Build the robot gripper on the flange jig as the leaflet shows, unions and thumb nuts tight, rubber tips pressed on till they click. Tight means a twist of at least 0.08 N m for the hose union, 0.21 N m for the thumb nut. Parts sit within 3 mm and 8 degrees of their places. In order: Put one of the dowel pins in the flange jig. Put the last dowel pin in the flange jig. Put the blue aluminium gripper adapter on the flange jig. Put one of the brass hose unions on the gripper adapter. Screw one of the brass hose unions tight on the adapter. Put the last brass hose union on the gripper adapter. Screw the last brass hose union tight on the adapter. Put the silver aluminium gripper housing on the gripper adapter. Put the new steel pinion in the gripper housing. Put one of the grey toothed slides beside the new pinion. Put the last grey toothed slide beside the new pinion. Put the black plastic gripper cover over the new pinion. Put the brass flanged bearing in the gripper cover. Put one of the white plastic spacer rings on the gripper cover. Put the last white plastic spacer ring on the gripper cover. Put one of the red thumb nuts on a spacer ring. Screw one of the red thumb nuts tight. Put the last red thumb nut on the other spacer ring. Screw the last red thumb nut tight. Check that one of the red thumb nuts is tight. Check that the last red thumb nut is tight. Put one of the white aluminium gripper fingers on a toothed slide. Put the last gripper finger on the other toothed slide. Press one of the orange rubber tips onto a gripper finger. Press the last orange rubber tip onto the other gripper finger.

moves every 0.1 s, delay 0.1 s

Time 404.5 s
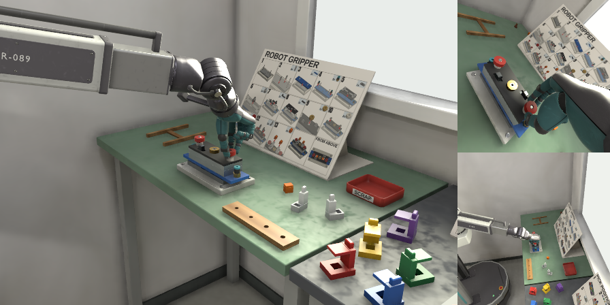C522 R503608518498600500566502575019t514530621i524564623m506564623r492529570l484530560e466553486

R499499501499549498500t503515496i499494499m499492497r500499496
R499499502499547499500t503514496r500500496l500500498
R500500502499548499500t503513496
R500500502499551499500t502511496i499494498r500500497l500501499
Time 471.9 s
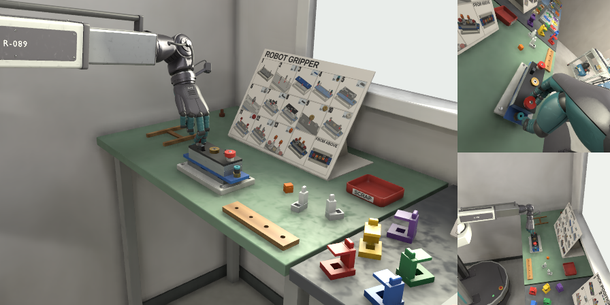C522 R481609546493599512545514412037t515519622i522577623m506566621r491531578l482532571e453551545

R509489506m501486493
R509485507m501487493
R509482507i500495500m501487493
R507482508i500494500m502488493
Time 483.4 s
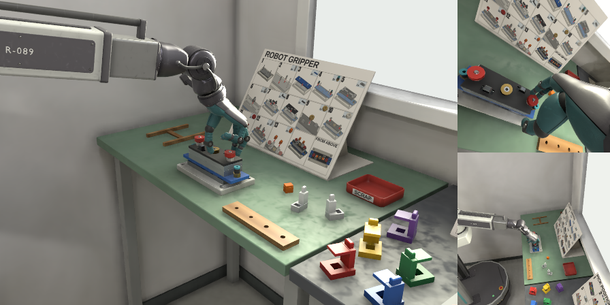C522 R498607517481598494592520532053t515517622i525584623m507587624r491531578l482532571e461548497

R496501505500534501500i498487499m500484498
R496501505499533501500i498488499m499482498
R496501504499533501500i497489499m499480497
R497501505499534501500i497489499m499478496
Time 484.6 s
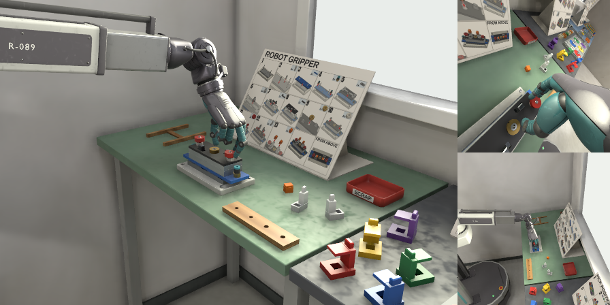C522 R501607523485598514576520439047t515517622i523572623m507586624r491531578l482532571e464548517

R493500498t500497500i496506500m497468491
R495500498i496507500m498467490
R497500497i497509500m498466490
R499500498i497507500m498467489
R501500500i498504500m498469489
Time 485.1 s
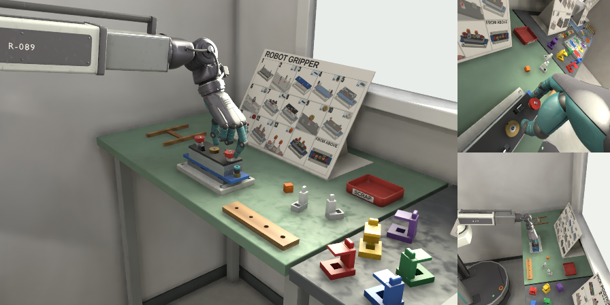C522 R502607522485598513576520438051t515515622i520581623m506580623r491531578l482532571e465548516

R501499500i502501500
R501498500i502499500m499474490
R500495500i504498500m499477491
R499492501m500480492
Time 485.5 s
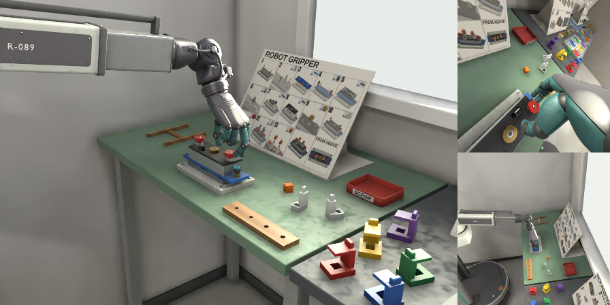C522 R503607521485598514575521437048t515514622i521582623m505573622r491531578l482532571e467548515

R498490502m501483493
R499490503m501495498
R501490501m501519507
R501490500m501522507
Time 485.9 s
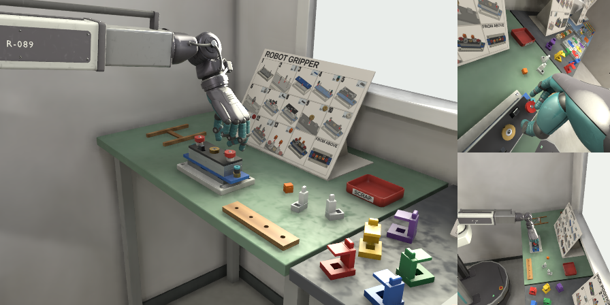C522 R503603522485598514575521437040t515515622i524581623m505559617r491531578l482532571e467544516

Rm501517504
hold
R501500501
hold
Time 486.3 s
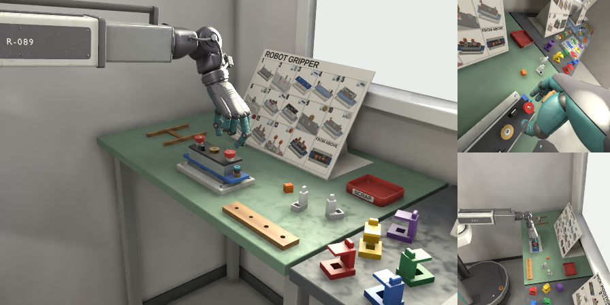C522 R503601521484598514575521437051t515514622i524581623m506580622r491531578l482532571e467543516

hold
Rt500497500i499504500m500496499
Rt500490501i497511499m499485494
Rt500482501i495518497m499466480
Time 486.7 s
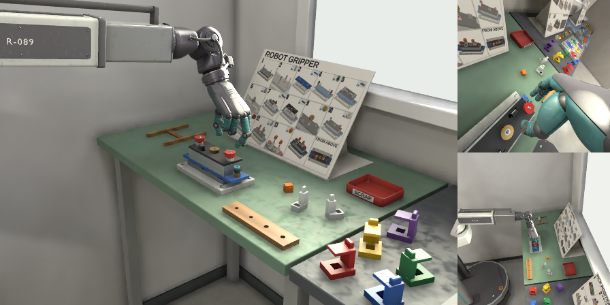C522 R503601522484598514575521437054t515511622i523585623m506574621r491531578l482532571e467543516

Rt501481500i495518496m500465472
Rt501486499i495512497
Rm501491489
Rt500497499m500495492
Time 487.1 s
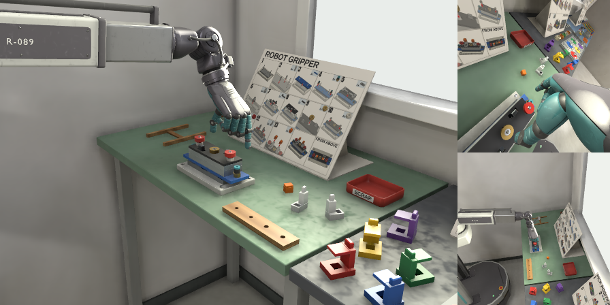C522 R503601522484598514575521437066t515491622i516604619m506539593r491531578l482532571e467543516

Rm500497493
R502500499500499500500t500501500i500498501
R509500493500495499500t500505500i500495501
R517500487499489499500t500508500i500493502
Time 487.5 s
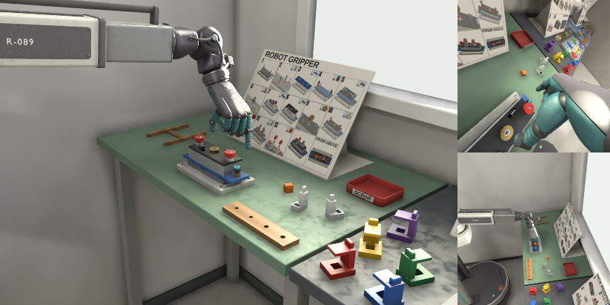C522 R505601520484598513577520439062t515492622i516601619m506537587r491531578l482532571e468543514

R523501483498482498500t499510500i499492502
R526501481498478497500t499510500
R526501480499475496500t500511500i500495501
R525501481499473496500t500511500i500493501
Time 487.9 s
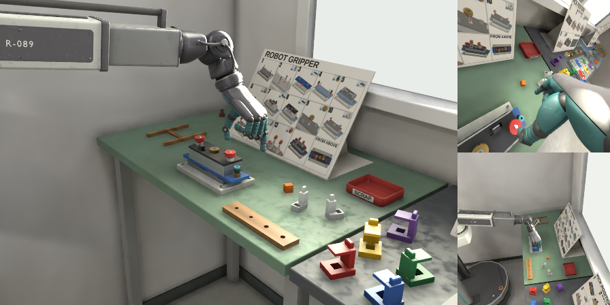C522 R515601512485599506592516465045t515505622i515593621m506537587r491531578l482532571e474544504

R525501481499471496500t500509500i500493501
R524501482500471496500t500506500i500494501
R523500482501472495500t500505500i500493501
R523500481501472495500t500504500i500491501
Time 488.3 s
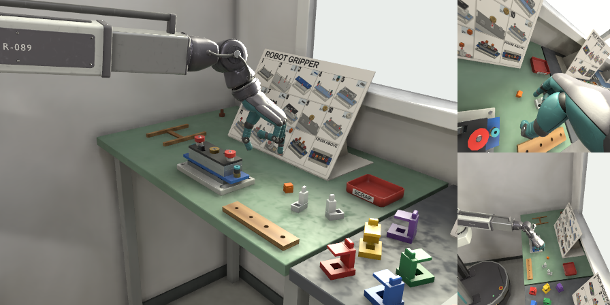C522 R525601504489599500599511507031t515514622i515585623m506537587r491531578l482532571e480545490

R523500481501472496500t500504500i499489500
R524501481501472496500t500505500i499489500
R523503481502473496500t500505500i500493500
R522505481502475496500t500506500i500496500
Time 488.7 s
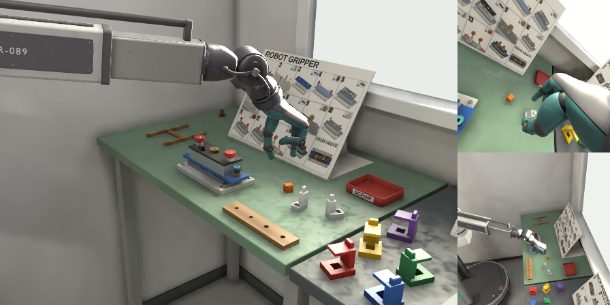C522 R536602494496600498586504550018t515521622i515571623m506537587r491531578l482532571e490547475

R522507482502478497500t500496500i500497500r500500499l501500500
R521510485502481498500t500498500m500499499r500500498l501500499
R515515490502486499500t500503500i500502500m500499500r500501500l501500500
R507518494501491499500i500502500m500500501
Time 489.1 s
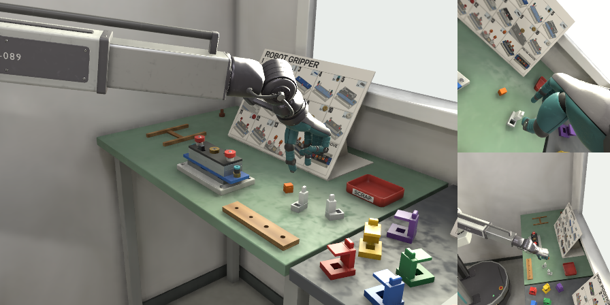C522 R543606489499600500572501569017t515521622i515569623m506536586r491531578l482532570e502552464

R503513498i500502500
hold
Ri500499500r500499500
R500500501500500500500
hold
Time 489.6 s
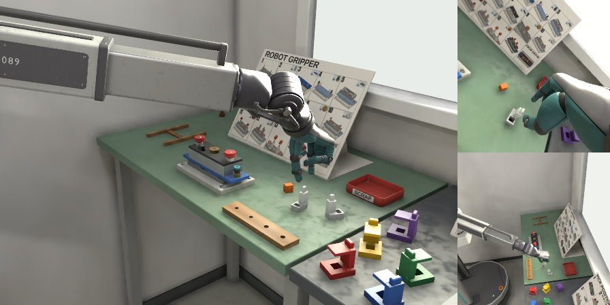C522 R544609488500600500570500572014t515525622i515570623m506536587r491531579l482532570e503555463

R500502500r500500499
R500511501i500501500
R501522501
R501525501
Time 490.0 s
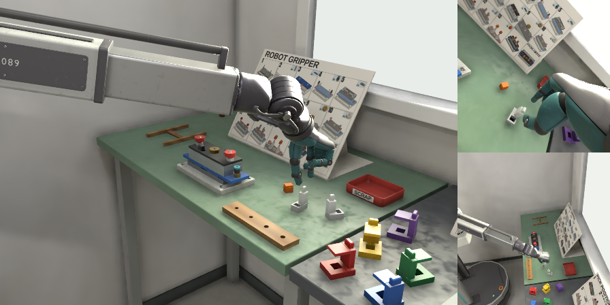C522 R544616488500600500570500572014t515525622i515571623m506536587r491531578l482532570e503559463

R500522501i500499500
R500517501i500499500
R500512501
R500507501i500501500
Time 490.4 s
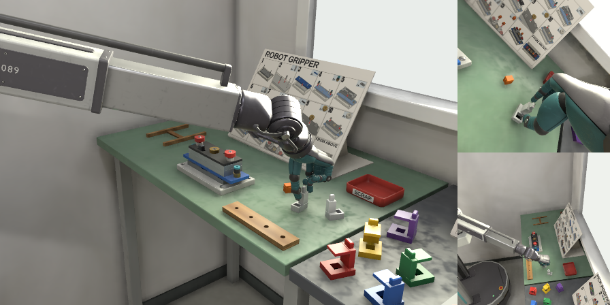C522 R544622488500600500570500572013t515525622i515570623m506536587r491531578l482532570e504565463

Ri500501500
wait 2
Rt500503500i500497500
Rt500506500i500494500
hold
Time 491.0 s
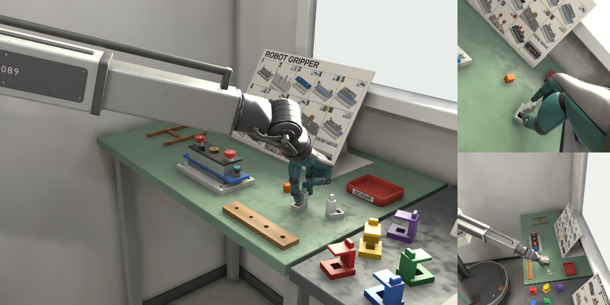C522 R544623488500600500570500572011t515526622i515569623m506536587r491531578l482532570e504566463

Rt500505500i500495500
Rt500505499i501495499
Rt500505499i501495499
Rt500500499i500501500
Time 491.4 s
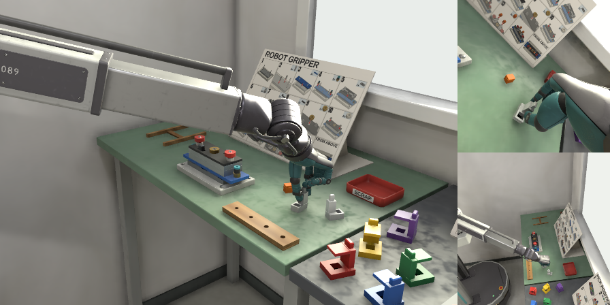C522 R544623488500600500570500572003t515532622i516563622m506536587r491531578l482532570e504566463

Rt500505498i500496499m500499498r500500498
Rt501511496i501490498m500498496r500499496l501500497
Rt502514495i502486496m500498496l502499496
Rm501498496r500499496l502499496
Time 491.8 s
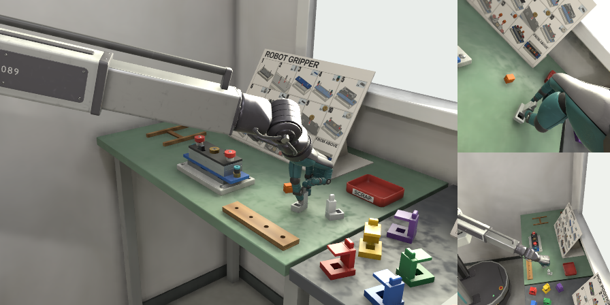C522 R544623488500600500570500572000t515534621i516562622m506535585r491531576l482532568e504566463

Ri502486497m501498496r500499496l502499496
Rm500498496r500499496l501499496
Rm500499496r500499496l501499496
Rt502514495m500499496r500499496l501500497
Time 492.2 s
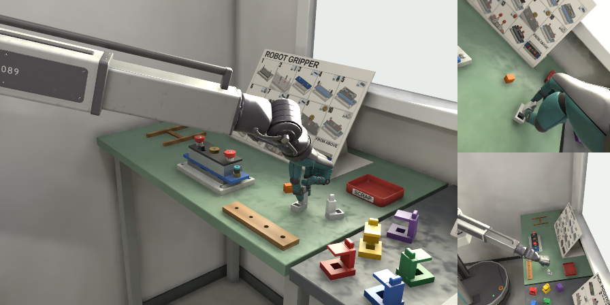C522 R544623488500600500570500572000t515533621i516560622m507532579r492530572l484530562e504566463

Ri502488497m500499496r500499496l501500497
R500494500m500499496r500499496
R500487500
R501484501m500500497r500500496l500501499
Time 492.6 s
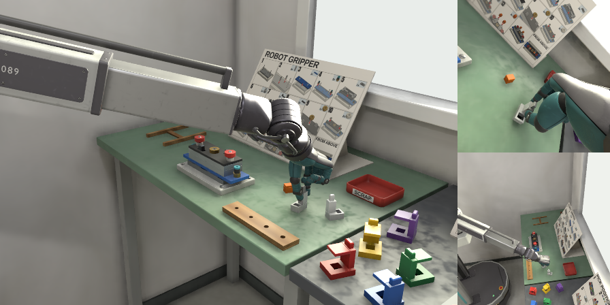C522 R544620488500600500570500572000t515533621i516561622m507531574r492528568l484530559e504564463

R501484501
R500490501
Rm500501498r500500497l500501499
R500500501
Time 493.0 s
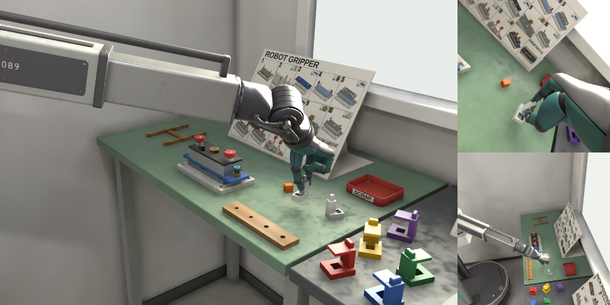C522 R545616488500600500570500572000t515533621i516561622m507532572r492529565l483531556e504560463

hold
R500498501
R500487501
R498474503500501500500
R492463509501502500500
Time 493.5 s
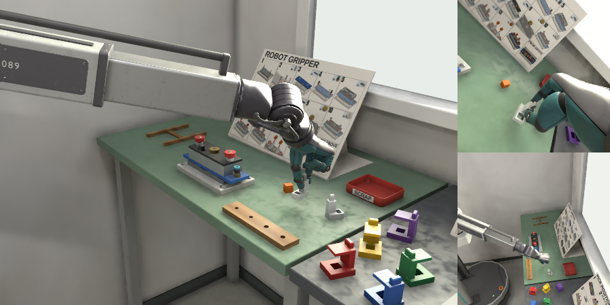C522 R545612488500600500570500571000t515533621i516561622m507533571r492529564l483531556e503555463

R483458515501502500500
R472461525500503500500
R463470535500504501500
R457483540501504501500
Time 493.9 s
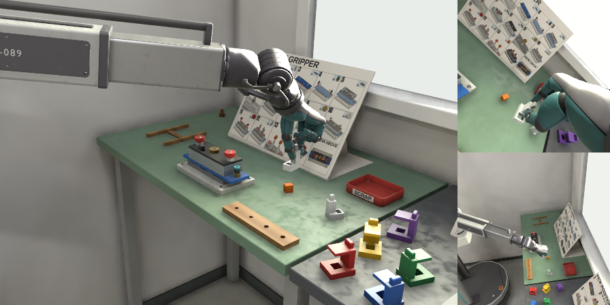C522 R535596496500600501573499569000t515533621i516561622m507533571r492529564l483531556e491542472

R454493541501504500500
R453498542501505500500
R453498543501505500500
R452498544501504501500
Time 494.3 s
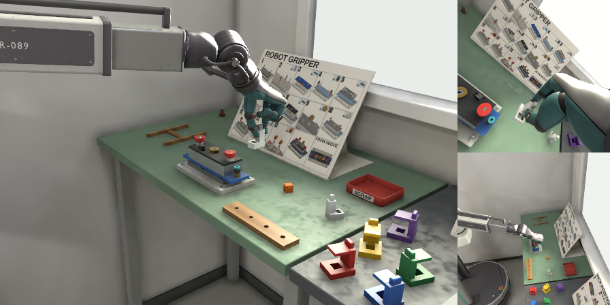C522 R516592514501600502578498563000t515533621i516560622m507533571r492529564l483531556e470540487

R453498541501503501500
R457500537501503500500
R463504532500502500500
R471509526500502501500
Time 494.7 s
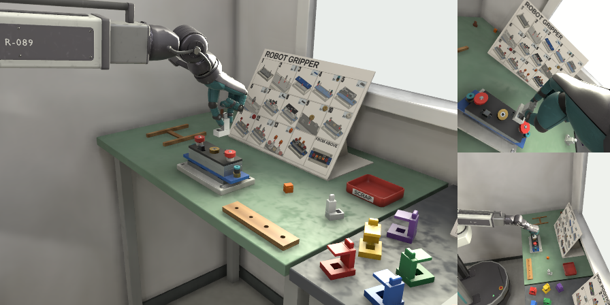C522 R497592531501600503581498559000t515533621i516560622m507533571r492529564l483531556e453540499

R479514520
R489517511
R497517504
R500511501
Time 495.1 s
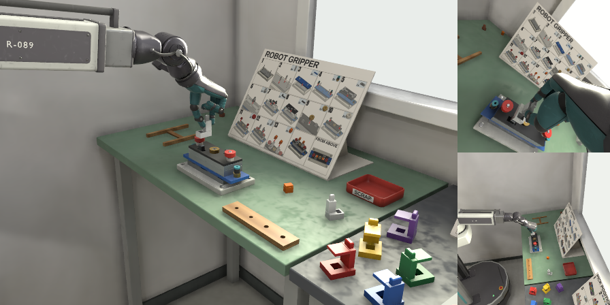C522 R489599538500600503582498558000t515533621i516560622m507533571r492529564l483531556e448545504

hold
hold
hold
R502502500500501500500
R503504499
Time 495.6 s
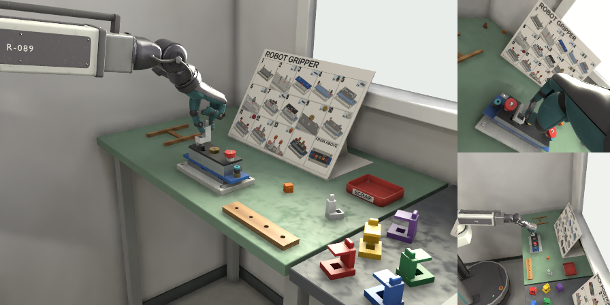C522 R489600538500600503582498558000t515533621i516560622m507533571r492529564l483531556e448546504

R502504499
R501503500
R501503500
hold
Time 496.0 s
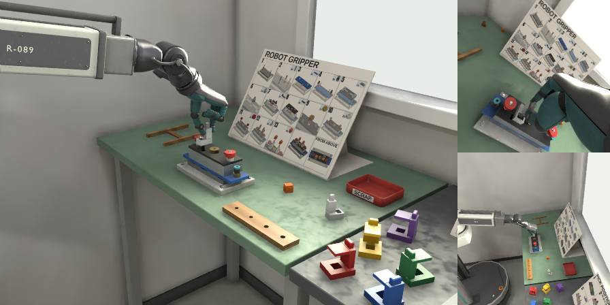C522 R489602537500600503582498557000t515533621i516560622m507533571r492529564l483531556e448548503

R500502500
R500502501
hold
Rt503516495i502487496m500500499r500500498
